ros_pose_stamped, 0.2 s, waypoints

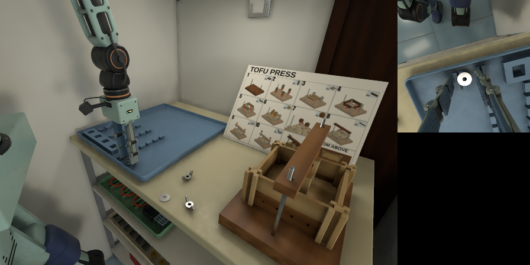R 299 165 38, 0 -1 -100, -36 93 -1, 44. Base. Camera 232 -384 382, 45 77 -46, 87 -49 2
pose: {position: {x: 0.2990, y: 0.1654, z: 0.0383}, orientation: {x: -0.185, y: 0.983, z: -0.004, w: 0.001}}
gripper: {position: 0.0437}
base: {forward: 0.0000, left: 0.0000, turn_left: 0.000}

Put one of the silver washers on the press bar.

pose: {position: {x: 0.2990, y: 0.1654, z: 0.0363}, orientation: {x: -0.185, y: 0.983, z: -0.004, w: 0.001}}
base: {forward: -0.0001, left: -0.0002, turn_left: 0.000}
